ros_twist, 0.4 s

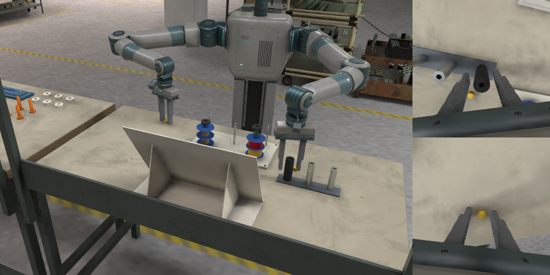R 405 -371 16, 0 0 -100, -53 -85 0, 42. L 747 185 64, 0 1 -100, 15 -99 -1, 52. Base. Camera 1898 99 787, -86 -16 -48, -20 98 2

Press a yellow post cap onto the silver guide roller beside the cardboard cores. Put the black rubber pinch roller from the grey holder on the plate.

right_twist: {linear: {x: 0.000, y: -0.001, z: -0.001}, angular: {x: 0.00, y: 0.00, z: -0.13}}
right_gripper: {position: 0.010}
left_twist: {linear: {x: -0.002, y: -0.001, z: -0.007}, angular: {x: 0.00, y: 0.01, z: 0.14}}
left_gripper: {position: 0.022}
cmd_vel: {linear: {x: 0.000, y: 0.000}, angular: {z: 0.000}}
